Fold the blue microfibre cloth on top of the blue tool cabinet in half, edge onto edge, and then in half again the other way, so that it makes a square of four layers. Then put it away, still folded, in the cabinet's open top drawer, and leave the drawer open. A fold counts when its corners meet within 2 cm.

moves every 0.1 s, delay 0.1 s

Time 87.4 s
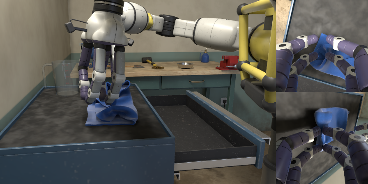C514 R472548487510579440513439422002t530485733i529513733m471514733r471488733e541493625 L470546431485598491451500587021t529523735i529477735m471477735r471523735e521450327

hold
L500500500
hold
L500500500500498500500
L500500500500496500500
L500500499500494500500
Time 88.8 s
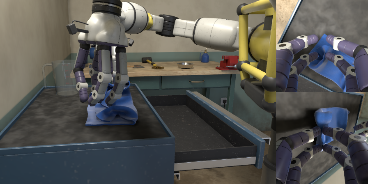C514 R472548487510579440513439422002t530485733i529513733m471514733r471488733e541493625 L470547430487598488431500572021t529523735i529477735m471477735r471523735e520448330

L500502499500493500500
L500503499500493500500
L500504500500493500500
L500506500500492500500
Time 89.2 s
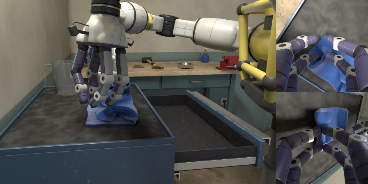C514 R472548487510579440513439422002t530485733i529513733m471514733r471488733e541493625 L470548430489599487423500564021t529523735i529477735m471477735r471523735e520448331

L500509500500492500500
L500513499500494500500e498500503
L500517499500497500500
L500517500
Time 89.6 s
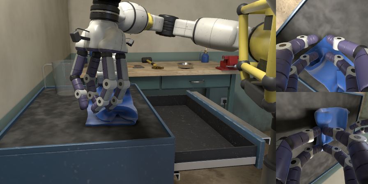C514 R472547487510579440513439422002t530485733i529513733m471514733r471488733e541493625 L470553429490598486418500557021t529523735i529477735m471477735r471523735e519449333

L500516500
L500513500
L500511500
L500507500
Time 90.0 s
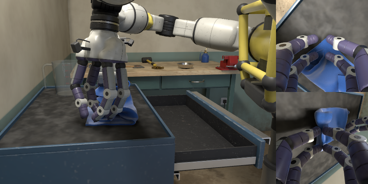C514 R472548487510579440513439422002t530485733i529513733m471514733r471488733e541493625 L470559430490598486418500557021t529523735i529477735m471477735r471523735e517451333

hold
hold
hold
hold
L499501500
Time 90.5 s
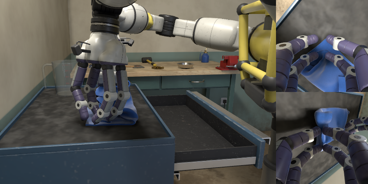C514 R472548487510579440513439422002t530485733i529513733m471514733r471488733e541493625 L470560430490599486418500557021t529523735i529477735m471477735r471523735e517452333

hold
L500501500r500501500
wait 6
Lm500500499
hold
hold
hold
Lt500498500i500502500m500501501r500499501
Lt500498499i500504499m500502500r500497499
Lt500499500i500502500m500500501r500499500
L500501500t500499499i500502499m500501499r500498499
Lt500496499i500506498m500506498r500493498
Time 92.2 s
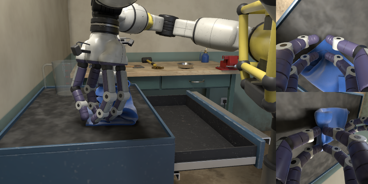C514 R472548487510579440513439422002t530485733i529513733m471514733r471488733e541493625 L470560430490599486418500557017t529522734i529479734m471478734r471522734e517452333

Lt500501500i500501500m500501500r500501500
Lt500498500i500505499m500505499r500496499
Lt500501501i500498501m500498501r500502501
Lt500499500i500502500m500501500r500498500
Lt500500501i500498501m500498501r500502501
Lt500498500i500502500m500502500r500498500
L500501500t500494498i500508497m500508497r500492497
Lt500499500i500501500m500500501r500500501
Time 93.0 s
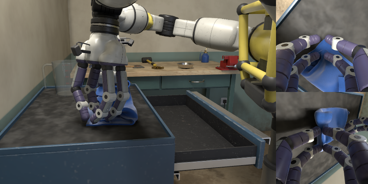C514 R472548487510579440513439422002t530485733i529513733m471514733r471488733e541493625 L470560430490599486418500557010t529519734i529483734m471481734r471518734e517452333

Lt500497499i500503499m500503499r500497499
Lt500498501i500500502m500501502r500499502
Lt500497501m500502501
Lt500497501i500502501m500502501r500498501
Lt500496500i500504500m500504500r500496500
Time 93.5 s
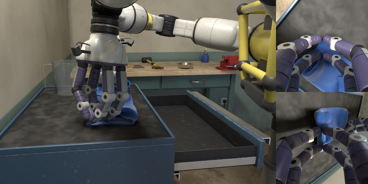C514 R472547487510579440513439422002t530485733i529513733m471514733r471488733e541493625 L470560430490599486418500557001t529514734i529487734m471484735r471515735e517452333

Lt500495500i500504500m500505500r500495500
Lt500495500i500504500m500505500r500495500
Lt500495500i500505500m500506500r500494500
Lt500494499i500507499m500507499r500498499
Lt500495498i500507497m500507497r500493497
Lt500490495i500514494m500514494r500485494
L499499499t500486493i500520490m500519491r500479491
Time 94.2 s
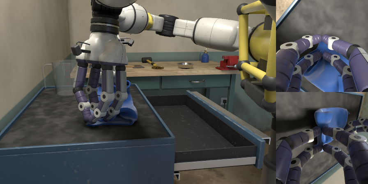C514 R472548487510579440513439422002t530485733i529513733m471514733r471488733e541493625 L470560430490599486418500557000t529510736i529489736m471488735r471513735e517452333

L499493499t500486494i500520491m500519492
L499489500499499500500t500486494
L499488500
L499489500m500518492
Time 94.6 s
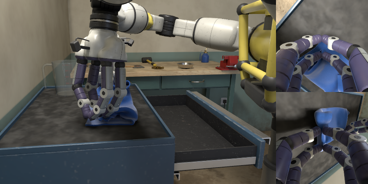C514 R472547487510579440513439422002t530485733i529513733m471514733r471488733e541493625 L469556429490598486417500556000t529509735i529489735m471491734r471509734e518450333

L498489500
L499492500
L500496500
hold
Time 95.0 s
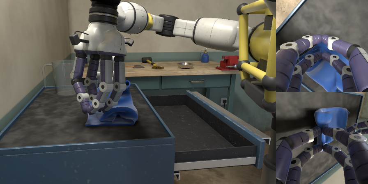C514 R472548487510579440513439422002t530485733i529513733m471514733r471488733e541493625 L469553429490598486417500556000t529509735i529489735m471490735r471510735e518449333

Lt500498499i500505498m500503499r500496499
Lt500500499i500502499m500500499r500499500
Lt500500499i500502499r500499499
Lt500499498i500503498m500502498r500498498
Lt500497498i500505497m500505498r500496498
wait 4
L497493501500504500500
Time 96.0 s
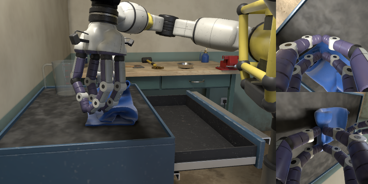C514 R472548487510579440513439422002t530485733i529513733m471513733r471488733e541493625 L469553429490598485417500556000t529511735i529489735m471489734r471511735e518449333

L495486501500508500500t500502499i500499499m500499499r500501499
L494484501500510500500t500515500i500486500m500486500r500514500
R500500500 L494488501500511500500t500522500i500474501m500475501r500526501
L494491502500511500500t500524501i500474501m500475501r500526501
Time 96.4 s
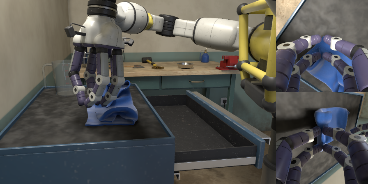C514 R472547487510579440513439422002t530485733i529513733m471513733r471488733e541493625 L467547430488598487426500567022t529525734i529477735m471477734r471523735e519449332

L494492502500510500500r500516500e502498499
L493492502500510500500t500506500i500494500
L493493502500510501500m500498500
L493495502500511501500
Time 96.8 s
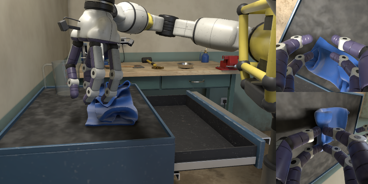C514 R472548487510579440513439422002t530485733i529513733m471513733r471488733e541493625 L464544431487598489438500578052t529539735i529461735m471461735r471539735e519449331

L493496502500510500500m500501500
L493497503500509500500r500499500
L494498503500508500500t500499500i500501500
L496500501500505501500
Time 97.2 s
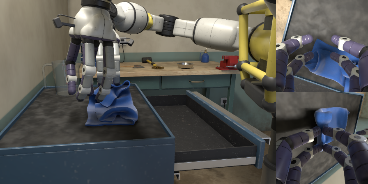C514 R472548487510579440513439422002t530485733i529513733m471513733r471488733e541493625 L461542432485599491449501586052t529539735i529461735m471462735r471538735e518451331

hold
hold
L500499500500500500500
hold
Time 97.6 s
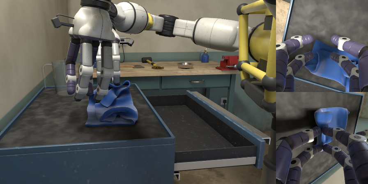C514 R472548487510579440513439422002t530485733i529513733m471513733r471488733e541493625 L461542432485598491451500587050t529538735i529462735m471462735r471538735e518451331

hold
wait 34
L510501504501503498500
L520502507502505497500
L526505509502507496500e501502495
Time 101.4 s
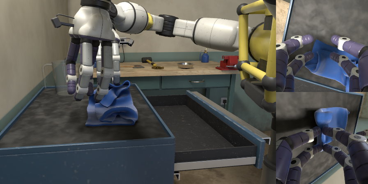C514 R472548487510579440513439422002t530485733i529513733m471513733r471488733e541493625 L463543433486599492453500588050t529538735i529462735m471462735r471538735e519451330

L527507510503508495500e500503496
L527509510503508494500
L527512509503507493500
L525513508502507493500
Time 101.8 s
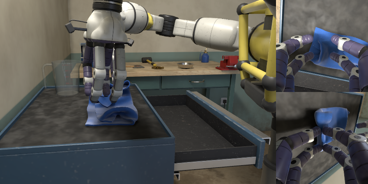C514 R472548487510579440513439422002t530485733i529513733m471513733r471488733e541493625 L475546437492600497463500593050t529538735i529462735m471462735r471538735e518453328

L521515507502507493500
L514517506502505495500
L509519503
L504518501501501498500
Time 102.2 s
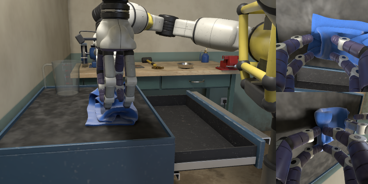C514 R472548487510579440513439422002t530485733i529513733m471513733r471488733e541493625 L483552440498600499471500596050t529538735i529462735m471462735r471538735e516458328

L502516500e498505500
L501515500
L501512500
L500507500
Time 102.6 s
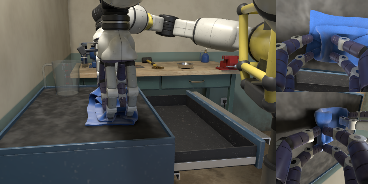C514 R472548487510579440513439422002t530485733i529513733m471513733r471488733e541493625 L484559440500600500472500596050t529538735i529462735m471462735r471538735e515460328

hold
hold
hold
hold
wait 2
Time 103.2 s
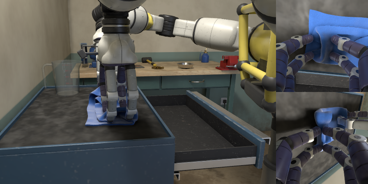C514 R472548487510579440513439422002t530485733i529513733m471513733r471488733e541493625 L484560440500600500472500596050t529538735i529462735m471462735r471538735e515460328

L501501500t500498499i500504499m500504499r500497499
L501501501t500494498i500510497m500510497r500491497
L501502502t500490497i500516495m500516495r500485496
Lt500490498i500515496m500515496r500485497
L500501501t500492498i500511497m500510497r500489497
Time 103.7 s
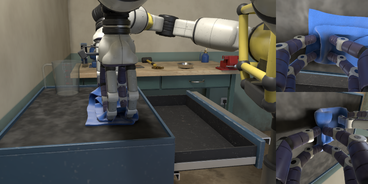C514 R472548487510579440513439422002t530485733i529513733m471513733r471488733e541493625 L484561441500600500472500596026t529528732i529477731m471476731r471525731e515460328

L500500501t500494499i500507499m500507499r500492498
Lt500494499i500506499m500506499r500494499
Lm500505500r500495500
Lt500496500i500504500m500504500r500495500
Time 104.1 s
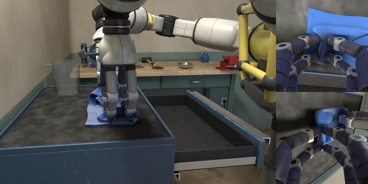C514 R472548487510579440513439422002t530485733i529513733m471513733r471488733e541493625 L484561441500600500472500596011t529521731i529485729m471484729r471517730e514460328

Lt500496500i500504500m500504500r500495499
Lt500496500i500504500m500505499r500495499
Lt500496500i500505500m500506499r500494499
Lt500496499i500505499
Lt500495499m500507498r500493498
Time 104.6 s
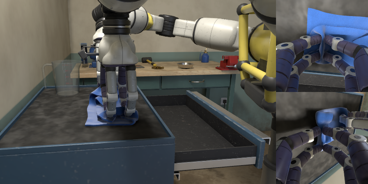C514 R472548487510579440513439422002t530485733i529513733m471513733r471488733e541493625 L484561441500600500472500596004t529517732i529488730m471486731r471515731e515460328

Lt500494499i500506499m500508498r500492498
hold
Lt500494498i500507498m500509497r500491497
Lt500493498i500508497m500510497r500490497
hold
hold
Lt500492497i500509497m500511496r500489496
Li500510497
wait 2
L499494500499501501500t500491497r500488496
L498487500499502502500
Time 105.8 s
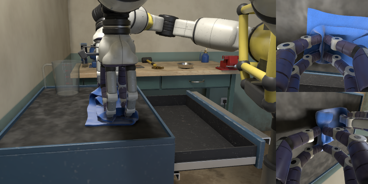C514 R472548487510579440513439422002t530485733i529513733m471513733r471488733e541493625 L484560441499600500472500596003t529517733i529488732m471486732r471515733e515460329

L497484501499503503500i500510496
L496485501499504503500m500512495r500488495
L495487501499505503500t500491496i500511496
L494487501499504503500
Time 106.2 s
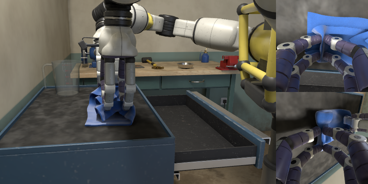C514 R472548487510579440513439422002t530485733i529513733m471513733r471488733e541493625 L482554441495600499478500598003t530516734i529488732m471486732r471514733e516457329

L496492501499503502500
hold
hold
hold
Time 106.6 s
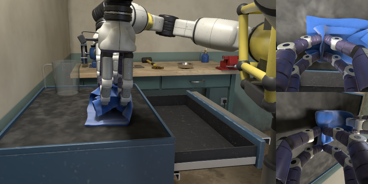C514 R472548487510579440513439422002t530485733i529513733m471513733r471488733e541493625 L481552442493600498481501598003t530516734i529488732m471486732r471514733e516456330

hold
hold
hold
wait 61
R500501501497500499500 L498500500496501499500
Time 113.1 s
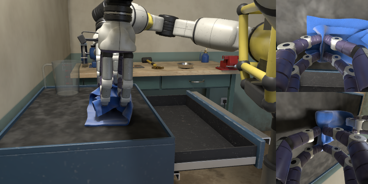C514 R472548487510579440513439422002t530485733i529513733m471513733r471488733e541493625 L481552442493600498480501598003t530516734i529488732m471486732r471514733e516456330

R500501501494500499500 L496500501492501498500
R499502503493500499500 L495501503489501497500e491488535
R499502502492500499500 L495501502487502497500
R500502501492500499500 L495501501487502497500
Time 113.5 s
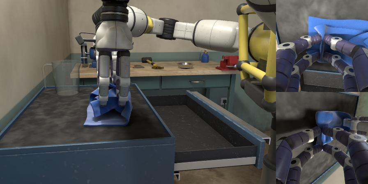C514 R472548487511573433512432428002t530486733i529513734m471513733r471489733e543499629 L479552441497599485483515597003t530516733i529488732m471486732r471514733e513452342

R500503502492500498500 L495503501487501498500
R499502502492500499500 L495503500488500498500
R500502501492500499500 L495502499488500499500
R500502501492500499500 L495503499489500499500
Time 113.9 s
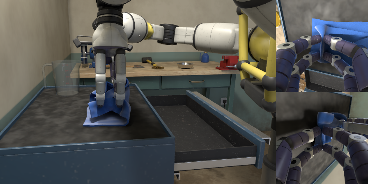C514 R472548487513565425511424436002t530486733i529513734m471513733r471489733e545508632 L477552440501595468484532593003t530516733i529487733m471486733r471514732e509451356

R499502502492501498500 L495504499489501499500
R499502502493501499500e506513508 L496505499490501499500
R501502501494500499500 L496505498491500498500
R501501500495500499500 L496506498492499498500m500513495
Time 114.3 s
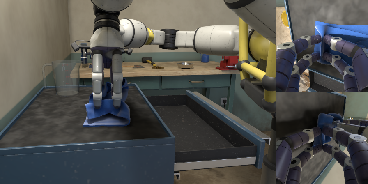C514 R472549488513558419509418443002t530486733i529513734m471513733r471489733e547514635 L476554439504589455485545588003t530516733i529487733m471486733r471514732e507452367

R499502501497500499500 L494508498493499498500
R500501501498500500500 L495510499494499498500
R500500500498500500500 L497511498496499497500
L498508499
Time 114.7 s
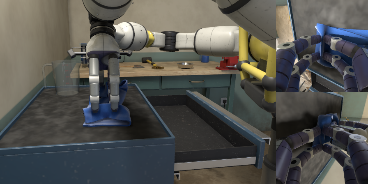C514 R472549488514554417509416446002t530486733i529513734m471510732r471491732e547516636 L474558438509585448486553584003t530516733i529487733m471486733r471514732e504456374

L499503499499501500500
R501500500
hold
hold
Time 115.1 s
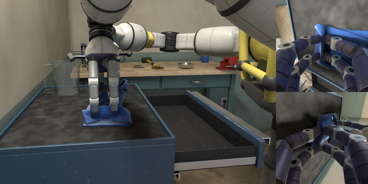C514 R472549488514554417509416447002t530486733i529513734m471511732r471490732e547517636 L474558438508585447487553583003t530516733i529487733m471486733r471514732e504456375

hold
hold
hold
L499502500502499500500
L498504500504499501500e501499490
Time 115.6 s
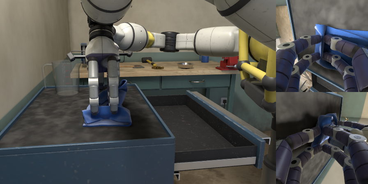C514 R472549488514554417509416447002t530486733i529513734m471511732r471490732e547517636 L474559438508585448486552584003t530516733i529487733m471486733r471514732e504456374

L499504500506500501500e502498487
L499502501506500501500
L500500500506500501500
L499500500506500501500
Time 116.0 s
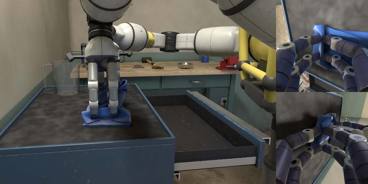C514 R472549488514554417509416447002t530486733i529513734m471511732r471490732e547517636 L473560439507589455485546588003t530516733i529487733m471486733r471514732e505456369

L500500500507500501500
L500501501507500500500
L499501501507500500500
L499501501507500501500
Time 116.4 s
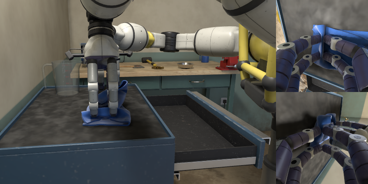C514 R472549488514554417509416447002t530486733i529513734m471511732r471490732e547517636 L473560439506593464485537592003t530516733i529487733m471486733r471514732e506456361

L500501501506500501500
L500500501506500501500
L500501501506500500500
L500501501507500500500
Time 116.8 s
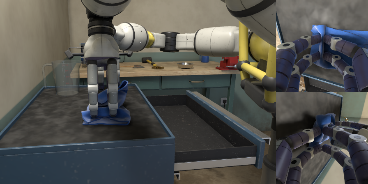C514 R472549488514554417509416447002t530486733i529513734m471511732r471490732e547517636 L473560440504596472484529595003t530516733i529487732m471486733r471514733e507457354

L500501501507500500500
L500500501506500501500
hold
hold
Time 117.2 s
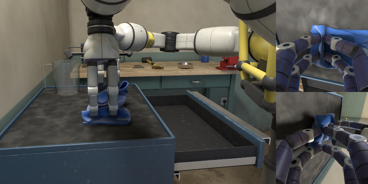C514 R472549488514554417509416447002t530486733i529513734m471511732r471490732e547517636 L473561441503598479484521596003t530516733i529488732m471486733r471514733e508458349

hold
L499501500
hold
L500499500t500495498i500506497m500507497r500493497
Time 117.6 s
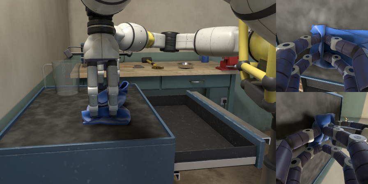C514 R472549488514554417509416447002t530486733i529513734m471511732r471490732e547517636 L473561441503598479484521596003t530516733i529488732m471486733r471514733e508458349

L500498500t500503500i500496500m500497500r500503500
L500497500t500510501i500487502m500488502r500512502
L500497500t500509501m500489502r500510502
L500497500t500511502i500486502m500487502r500513502
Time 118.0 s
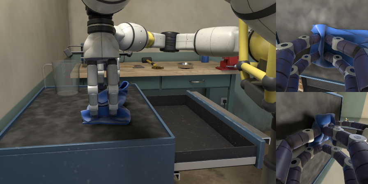C514 R472549488514554417509416447002t530486733i529513734m471511732r471490732e547517636 L473559441503598479484521596021t530524734i529478734m471477734r471523734e508458348

L500497500t500507501i500492501r500507501
L500497500t500507500i500493500m500493500r500508500
L500496500i500496500
L500494500t500504500i500495500m500496500r500505500
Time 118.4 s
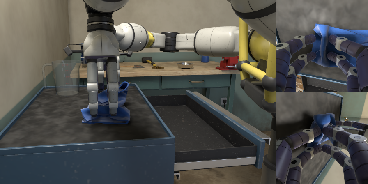C514 R472549488514554417509416447002t530486733i529513734m471511732r471490732e547517636 L473558441503598479484521596038t530532734i529468735m471468735r471532735e508457348

L500491500501500500500m500497500
L500489498503500502500i500498500
L501488495505500504500e510492480
L501486493507501506500
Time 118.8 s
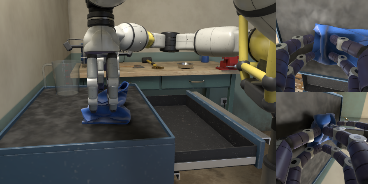C514 R472549488514554417509416447002t530486733i529513734m471511732r471490732e547517636 L473554440500598483484517597044t530534735i529465735m471466735r471534735e510456344

L500484493507501507500
L500483492507500508500
L499482492507500508500
L499483492506501507500
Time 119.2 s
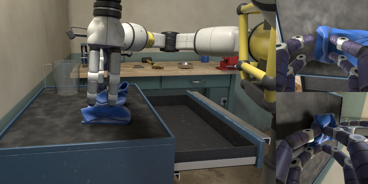C514 R472549488514554417509416447002t530486733i529513734m471511732r471490732e548517636 L472547437488599493483505598044t530535735i529465735m471465735r471534735e517453331

L499486493504501505500
L499492496502500503500
hold
hold
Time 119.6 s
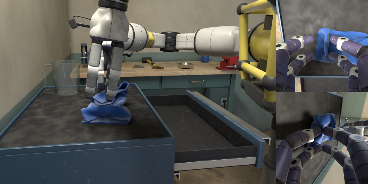C514 R472549488514554417509416447002t530486733i529513734m471511732r471490732e547517636 L471543436482598497484500599044t530535735i529465735m471465735r471534735e520453325

hold
hold
hold
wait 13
L498500499503501497500
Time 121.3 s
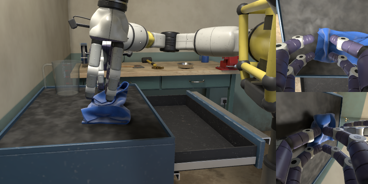C514 R472549488514554417509416447002t530486733i529513734m471511732r471490732e547517636 L471543436483598497484500599044t530535735i529465735m471465735r471534735e520453326

L497501499507501494500
L495503498509502492500
L496505498510503492500
L495506499511503493500e503521479
